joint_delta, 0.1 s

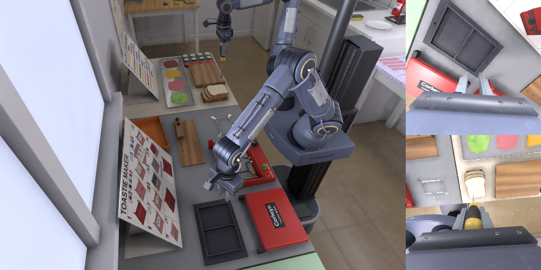R joints -31 -10 -36 105 -26 82 -1, 319 -353 1110, 0 0 -100, 0 -100 0, 29. L joints -14 40 -46 88 11 54 2, 493 365 930, 0 0 -100, 52 -86 0, 24. Torso joints 525. Base. Camera 662 840 1691, -14 -71 -69, -98 20 -1

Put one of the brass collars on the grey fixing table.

R500500500500500500500471 L452502463533524489576500 B500500500
